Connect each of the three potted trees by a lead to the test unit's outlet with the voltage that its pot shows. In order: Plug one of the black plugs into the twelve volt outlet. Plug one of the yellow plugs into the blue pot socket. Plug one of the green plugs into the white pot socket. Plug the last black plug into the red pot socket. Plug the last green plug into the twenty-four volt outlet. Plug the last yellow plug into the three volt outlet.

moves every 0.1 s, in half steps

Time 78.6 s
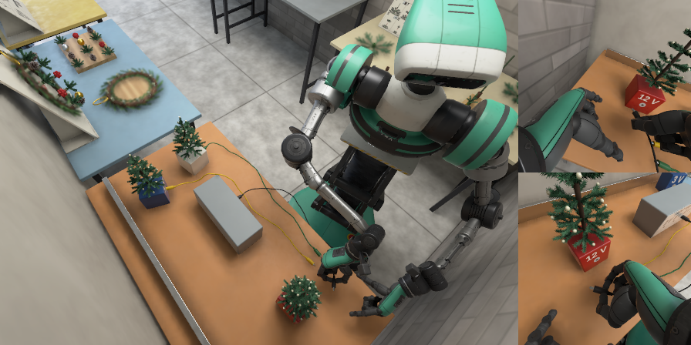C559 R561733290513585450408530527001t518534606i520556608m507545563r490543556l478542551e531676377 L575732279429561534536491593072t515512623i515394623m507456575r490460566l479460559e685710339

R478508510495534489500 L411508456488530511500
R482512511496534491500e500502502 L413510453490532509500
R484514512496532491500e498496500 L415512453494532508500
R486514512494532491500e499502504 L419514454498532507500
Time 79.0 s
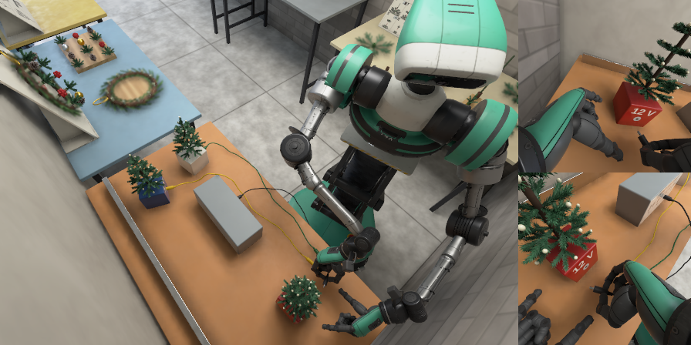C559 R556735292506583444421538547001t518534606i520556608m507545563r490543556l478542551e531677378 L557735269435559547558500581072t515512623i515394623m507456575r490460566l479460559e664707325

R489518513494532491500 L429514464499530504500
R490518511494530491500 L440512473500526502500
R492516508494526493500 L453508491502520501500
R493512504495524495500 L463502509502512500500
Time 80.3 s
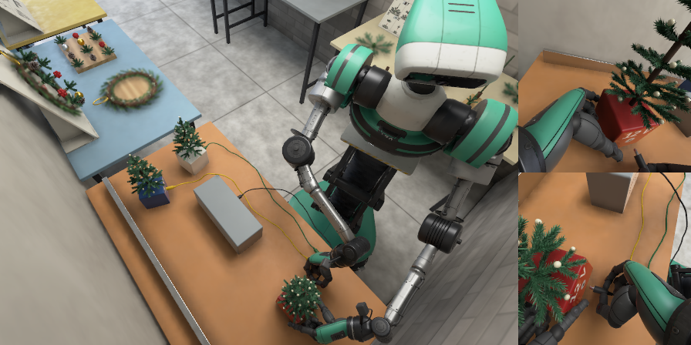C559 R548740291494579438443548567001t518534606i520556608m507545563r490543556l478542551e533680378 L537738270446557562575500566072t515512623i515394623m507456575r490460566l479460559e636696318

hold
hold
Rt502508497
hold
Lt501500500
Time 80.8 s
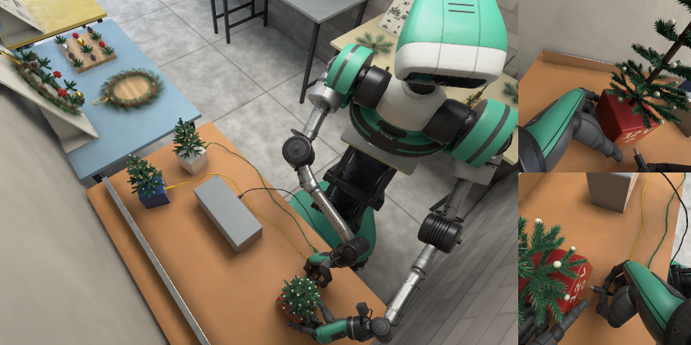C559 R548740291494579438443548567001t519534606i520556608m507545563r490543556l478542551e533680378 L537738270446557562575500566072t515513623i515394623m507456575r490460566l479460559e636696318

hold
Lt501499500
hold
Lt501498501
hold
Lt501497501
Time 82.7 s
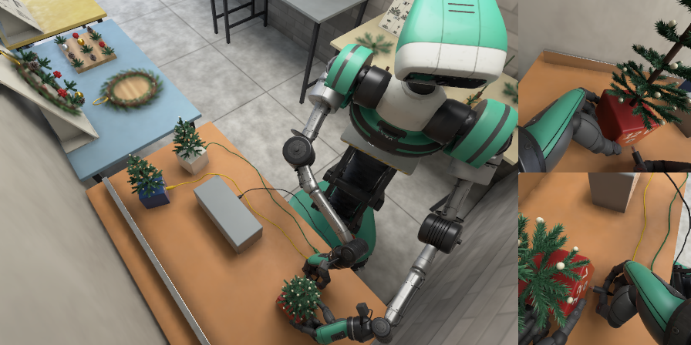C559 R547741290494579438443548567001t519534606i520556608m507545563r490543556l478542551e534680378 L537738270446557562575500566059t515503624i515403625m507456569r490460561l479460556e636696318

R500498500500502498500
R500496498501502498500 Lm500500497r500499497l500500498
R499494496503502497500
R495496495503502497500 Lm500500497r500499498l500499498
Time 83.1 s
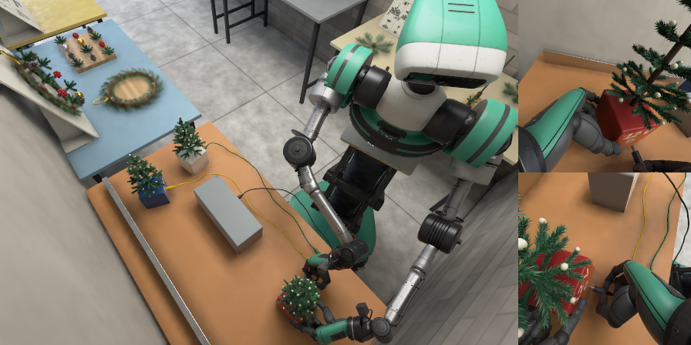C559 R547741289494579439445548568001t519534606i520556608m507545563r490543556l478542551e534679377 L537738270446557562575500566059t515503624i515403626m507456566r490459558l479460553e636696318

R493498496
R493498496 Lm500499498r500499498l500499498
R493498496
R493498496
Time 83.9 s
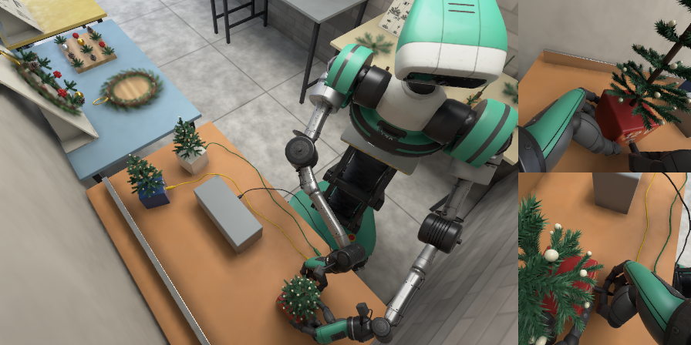C559 R545740287495580440445548569001t518534606i519556608m507545563r490543556l478542551e535678376 L537738270446557562575500566059t515503624i514403625m507455563r490457556l478459551e635696318

R485496489t503514493i502487492
R483498490t503516492i503485491
R483498490t504517491i504484489
R483498490i503483488
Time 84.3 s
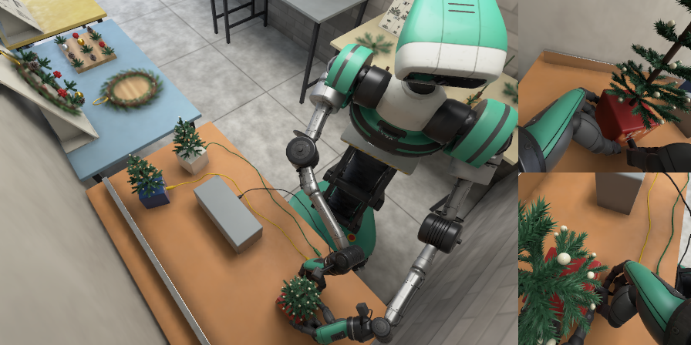C559 R543740286495580440445548569001t518535606i519557608m507545563r490543556l478542551e536678376 L537738270446557561575500566059t515502624i514402625m507455563r489457556l478459551e635696318

R483496490
R485496489i504483489
R488496493
R493498498e495490497
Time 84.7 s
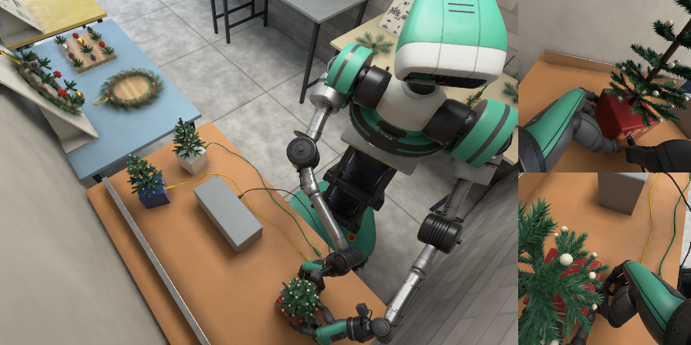C559 R542740285495580440445548569000t517535606i518557608m507545563r490543556l478542551e536677375 L537738269445557561574500567058t515500625i513400625m507455563r489457556l478459551e635696317

R499498502t502516490e493488498
hold
R498498500
hold
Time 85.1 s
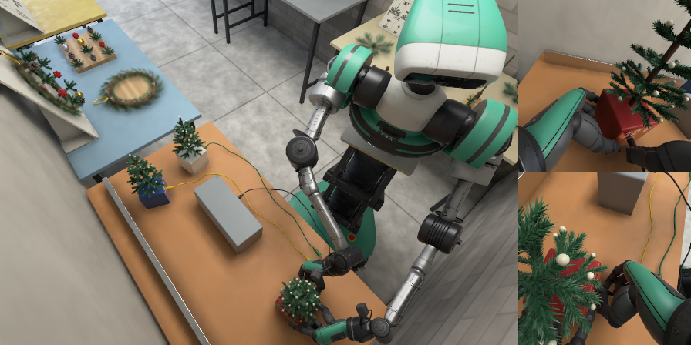C559 R542740285495580440445548569000t518535606i518557608m507545563r490543556l478542551e535676375 L536738269445557561574500567058t516501625i514400625m507455563r489457556l478459551e635696318

hold
Rt501509495i502491495 Lt500484501i501519503
Rt500500501i500499500 Lt500499500i500500501
Rt500499500i500501500 Lt500501500i500499500
Rt500498500i499501500 Lt500502500i500501501
Rt501497500i500502499 Lt500503500i500504501
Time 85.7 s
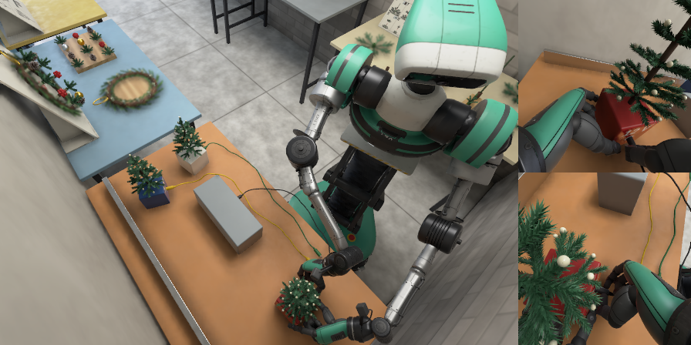C559 R542740285495580440445548569003t517533606i518559608m507545563r490543556l478542551e536676375 L537738270446557561575500566064t515502625i513392623m507455563r489457556l478459551e636696318

Rt501497501 Lt500503500i500503501
Rt500491501i499510499m500499504r500499502l500499501 Lt500509499i502501501m500501504r500502504l500500502
Rt499494501i499509500m500498507r500498506l501498505 Li503501501m500502507l500501503
Rt499497499i499506500m500499509l500499504 Li503503502m500501509r500502507l501502506
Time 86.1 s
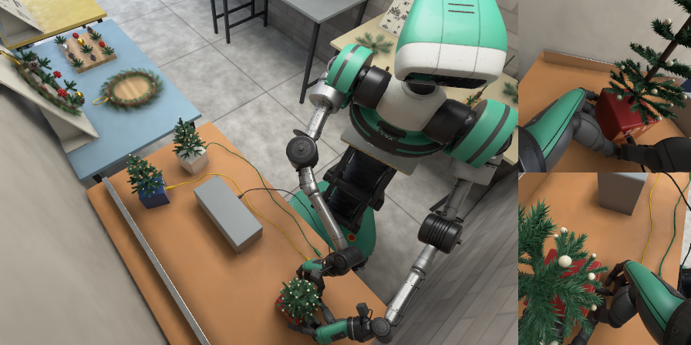C559 R542740285495580440445548569014t517526607i517567607m507543568r490541560l479540554e536676375 L537738270446557561575500566072t515511623i514390622m507457568r490459559l478459553e636696318

Rr500499503l500499503 Li503505502r500500504
Rm499501504r500500502l500500502 Lt500501500i502507503m500499504r500500504l500500503
Rr500500502 Lm500500503l500500502
Rm500500502 Li502507503r500500502
Rr500500502l500500502 Li501506502r500500502l501501502
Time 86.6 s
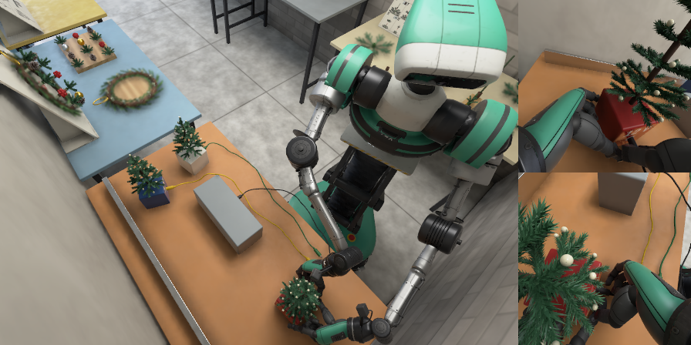C559 R542740285495580440445548569014t517527606i517568607m506544573r490540563l478540557e536676375 L537738269446557561575500567072t515512623i515392623m507457574r490459564l478461558e636696317

R506494509r500500502 L506498499i501507502l501500501
R518488522r500500502 L517496484r500501501l501500501
R526482533500498502500l501500501 L530494472499498502500i501506502
R531478536503490503500 L542492469499492504500i500503501r500501501
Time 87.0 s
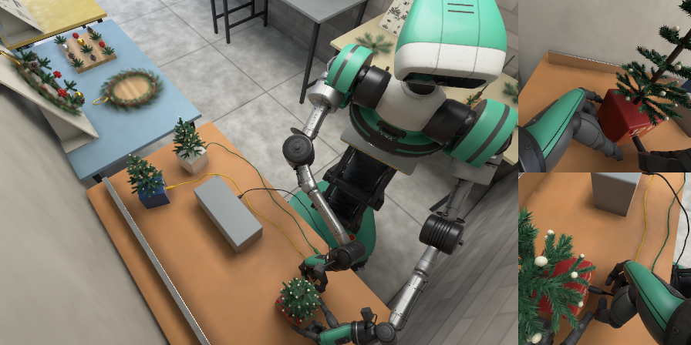C559 R545738289494580440445548568014t517527606i517568607m506543574r490540565l478540559e532676377 L540738266445557561575500567069t515512623i516398625m507457574r490460566l479461559e636695316

R527478526505482503500 L548490486499486504500i499500500
R517482512507480504500l500499501 L551490514497482505500i499496499
R513486501508478506500 L552488537497480505500i499495499
R514486497508476506500 L559486548497476505500
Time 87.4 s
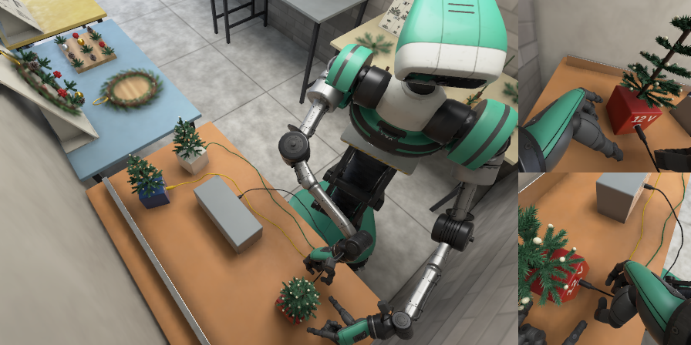C559 R550734293500582443433542561014t517527606i517568607m506543574r490540566l479539560e529674378 L551736268436557552565504576071t515512623i516395624m507457574r490460566l479461559e654705323

R516488496508472508500 L571486555499472504500
R516488496509468510500 L582488558500470502500
R516488496507466511500 L589490555500468500500
R517492496507466511500 L592492548501468498500
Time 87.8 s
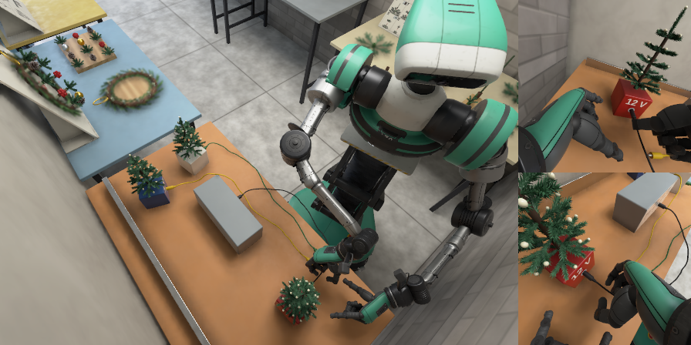C559 R553732292506586449418534546014t517527606i517568607m506543574r490540566l478539560e529671377 L567733279426557535546506589070t515512623i515397624m507457574r490460566l479461559e680711337

R516494496507468511500 L594494541505468495500
R516496498505468513500 L596496532507468494500
R519498502505466513500 L598498524506468492500e552500596
R519500502505466511500 L599500517508468490500e539496593
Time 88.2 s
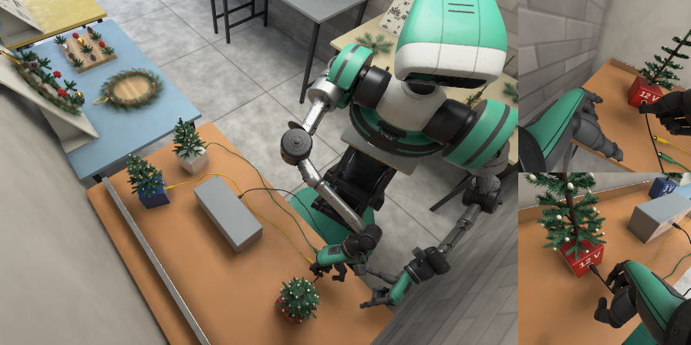C559 R557731292510589455406524525014t517527606i517568607m506543574r490540566l478539560e529669376 L588732286422560518523501597070t515512623i515397624m507457574r490460566l479461559e695711357

R519500504503468512500 L599502511512470489500e534488582
R519498504501468512500 L598502505514472488500
R521500503501466514500 L597502503517474486500
R523500503501466514500 L596502506519478485500
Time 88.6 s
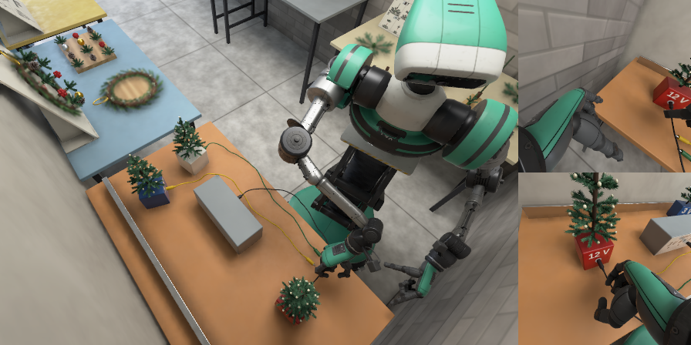C559 R561731293512590459401515504014t517527606i517568607m506543574r490540566l478539560e528667376 L607733288424564509504491600070t515512623i515397624m507457574r490460566l479461559e702707373

R525498502499468513500 L593498510519484485500
R523494503499468513500 L582494515519492485500
R523492501498468511500 L564492519518498488500
R518494500498478509500 L541494517512502491500
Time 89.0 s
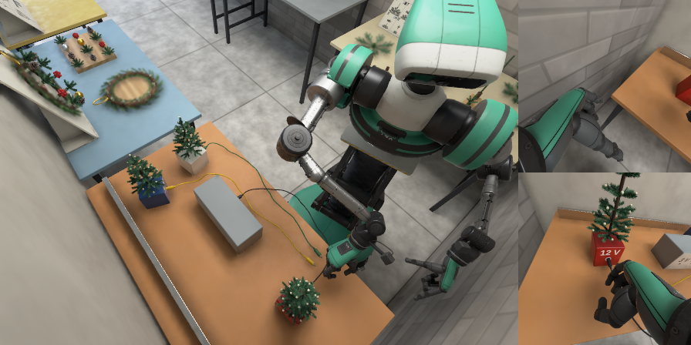C559 R567731294514591462403504476014t517527606i517568607m506543574r490540566l478539560e527664376 L627732292431571512493476597070t515512623i515397624m507457574r490460566l479461559e709700379

R508496498499490504500 L518496508
R502500500
R500500500 L500500500502500500500
hold
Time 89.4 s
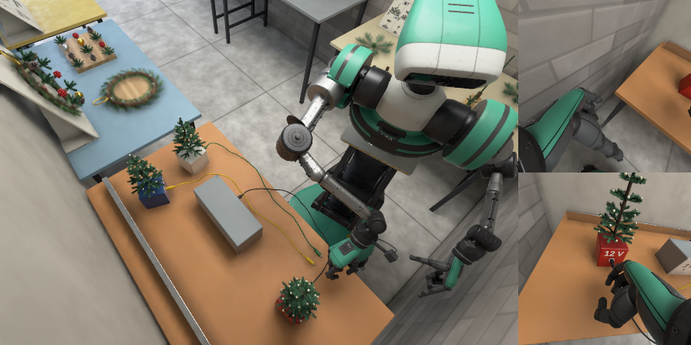C559 R568730294513592462404502472014t517527606i517568607m506543574r490540566l478539560e527663376 L630731293432572515493474596070t515512623i515397624m507457574r490460566l479461559e711698379

hold
B498497499
B494490497
L499498502 B488480495
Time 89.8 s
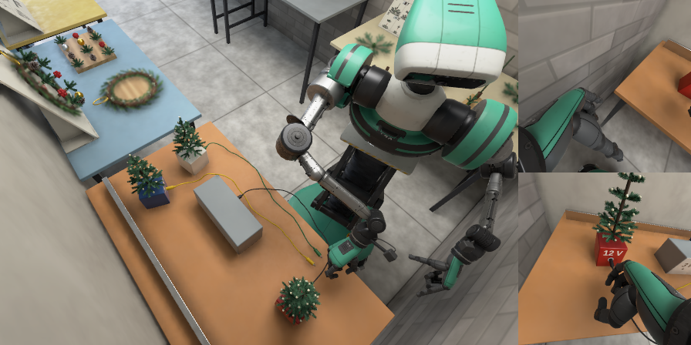C559 R568731294513592462404502472014t517527606i517568607m506543574r490540566l478539560e526663378 L629732294432572515493473596070t515512623i515397624m507457574r490460566l479461559e710698381

B483470493
B479464491
B478463490
B479465491
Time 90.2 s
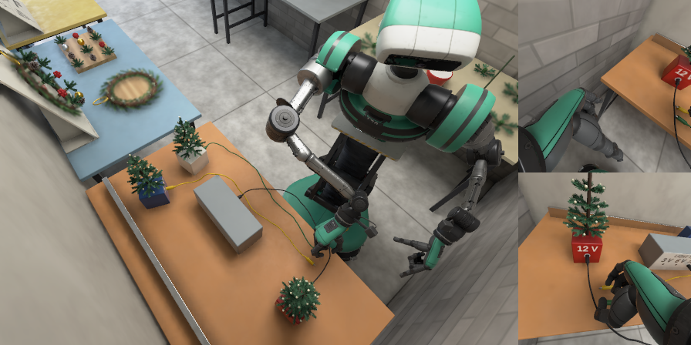C559 R557730313513591461403503475014t517527606i517568607m506543574r490540566l478539560e519663396 L618731311433572517496474596070t515512623i515397624m507457574r490460566l479461559e703698394

B482470492
B487478494
B494489497
hold
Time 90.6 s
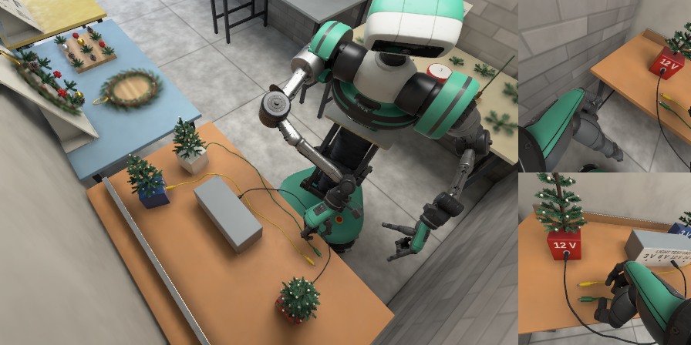C559 R551730325512591461403503476014t517527606i517568607m506543574r490540566l478539560e514663408 L612731322433572518497474597070t515512623i515397624m507457574r490460566l479461559e698698403

hold
L503502495500500500500
hold
hold
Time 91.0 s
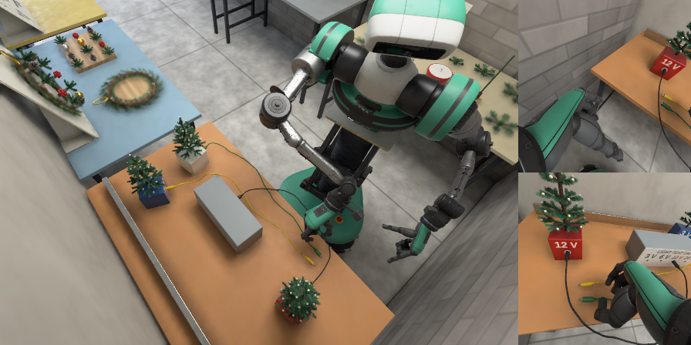C559 R552730324512591461403502476014t517527606i517568607m506543574r490540566l478539560e514663408 L613731321433572518497474596070t515512623i515397624m507457574r490460566l479461559e698698403

hold
hold
R500514492501496502500
R499526488499494502500
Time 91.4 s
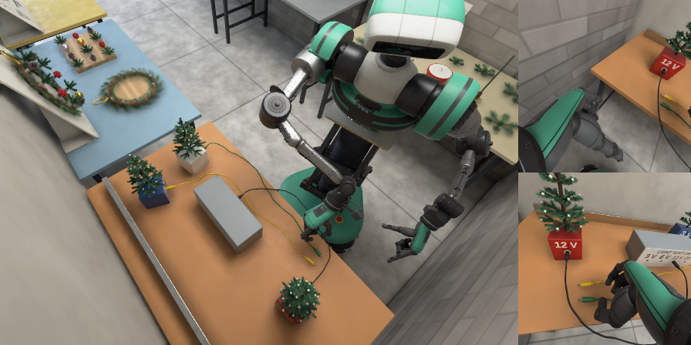C559 R551732324512592462403502475014t517527606i517568607m506543574r490540566l478539560e514664408 L613731321433572518497474596070t515512623i515397624m507457574r490460566l479461559e698698403

R497530490499494502500
R497526490499494502500
R500522492
R500516494500496500500
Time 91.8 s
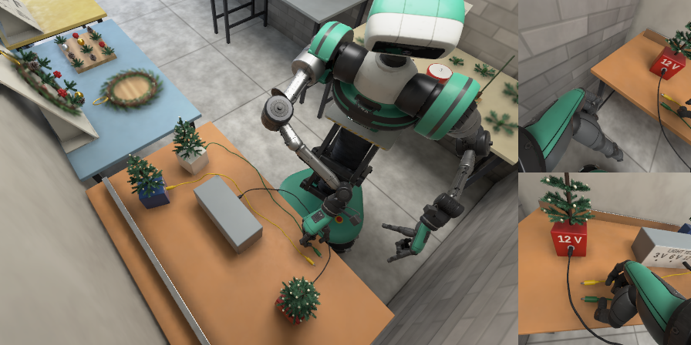C559 R551737321512591461404500471014t517527606i517568607m506543574r490540566l478539560e516666407 L613731321433572518497474597070t515512623i515397624m507457574r490460566l479461559e698698403

R499508498
R500502500
hold
R500500500
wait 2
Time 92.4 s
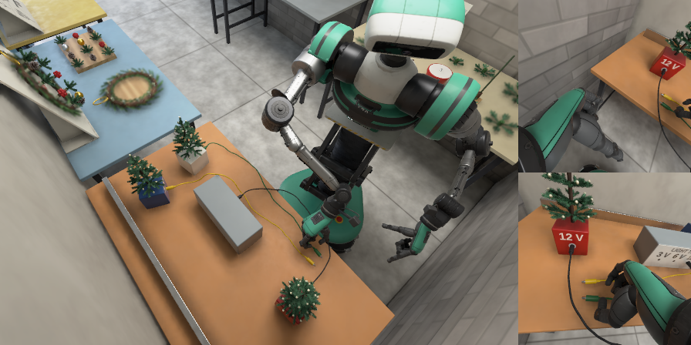C559 R551739321513591462405501470014t517527606i517568607m506543574r490540566l478539560e516667407 L613731321433572518497474597070t515512623i515397624m507457574r490460566l479461559e698698403

R505516490
R511532480
R511538482
R505536490e520532498
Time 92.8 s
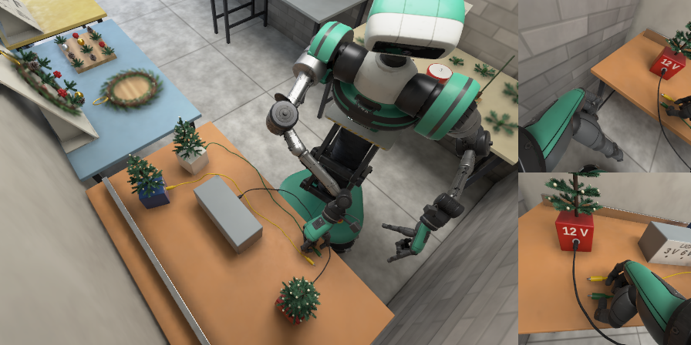C559 R553745318513592462405501470014t517527606i517568607m506543574r490540566l478539560e521670405 L613731321433572518497474597070t515512623i515397624m507457574r490460566l479461559e698698403

R501530498e512534505
R500524500498500501500e508528506
R500514500
Rt500500501
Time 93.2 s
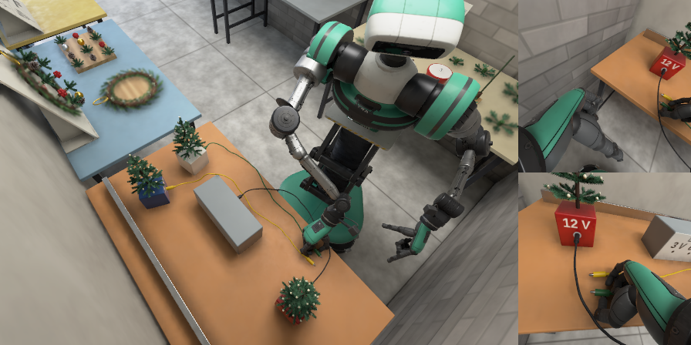C559 R553749317512591461405500470013t517527605i517567607m506543574r490540566l478539560e523675406 L613731321433572518497474597070t515512623i515397624m507457574r490460566l479461559e698698403

hold
Rt500499501i500500501
R500506500
hold
Rt500502501i500498501
Rt500504501i500496501
hold
